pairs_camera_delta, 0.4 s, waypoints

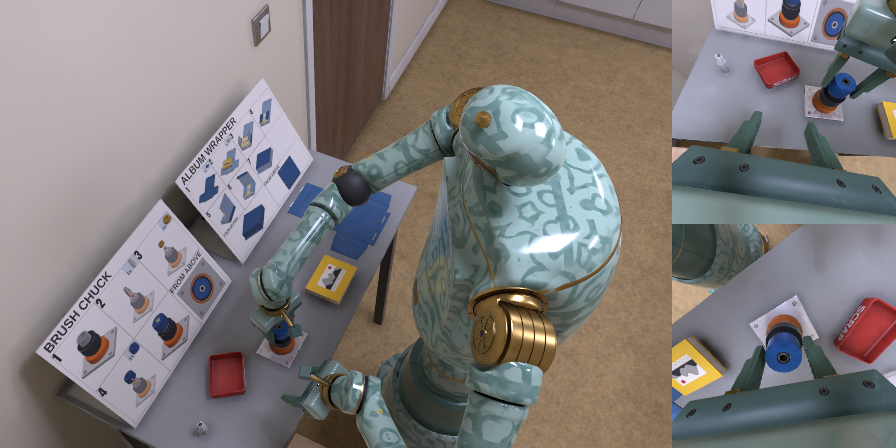R -130 245 1384, 1 59 81, -68 59 -43, 52. L -84 345 1272, -62 13 77, 51 -68 52, 60. Base. Camera 2137, 1 -60 -80

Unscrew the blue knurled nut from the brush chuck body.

R: position x=+0 y=-1 z=+0 rotation rx=+0.0 ry=-0.2 rz=-0.3 grip=-20 | L: position x=+0 y=+0 z=+0 | base forward=+0 left=+0 turn_left=+0.0
